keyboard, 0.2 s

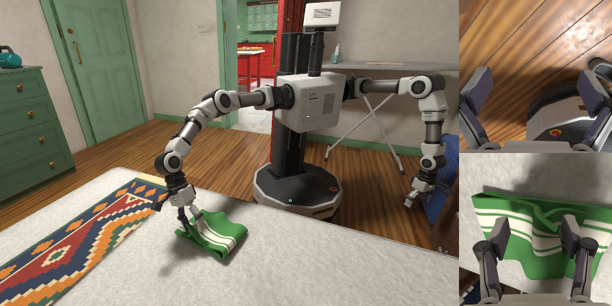R -129 545 570, 32 90 -31, -76 44 48, 62. L 835 715 865, 0 100 0, -94 0 -33, 96. Camera 1122, -1 45 89, 100 3 0

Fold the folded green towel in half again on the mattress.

R> d3 r9 s2 x4
